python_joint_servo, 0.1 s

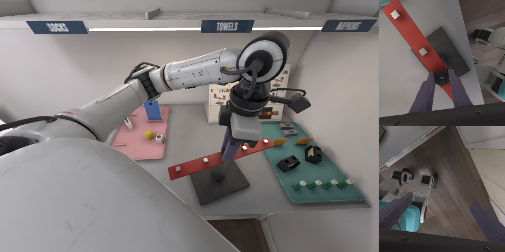R joints 119 65 -90 126 -55 108 65, 281 -264 1108, -17 0 -99, 2 -100 0, 128. L joints 82 27 -65 115 -87 113 -153, 366 92 1038, -1 1 -100, -86 -50 0, 29. Torso joints 388. Base. Head 38 45. Camera 134 50 1360, 56 44 -71, 62 -79 0
right.servo_j([2.069, 1.142, -1.568, 2.193, -0.965, 1.885, 1.135])
right.gripper.move(0.128)
left.servo_j([1.438, 0.474, -1.140, 2.004, -1.513, 1.964, -2.666])
left.gripper.move(0.029)
torso.move(0.388)
base.move(0.000, 0.000, 0.000)
head.move(0.665, 0.786)

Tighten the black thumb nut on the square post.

left.gripper.move(0.045)
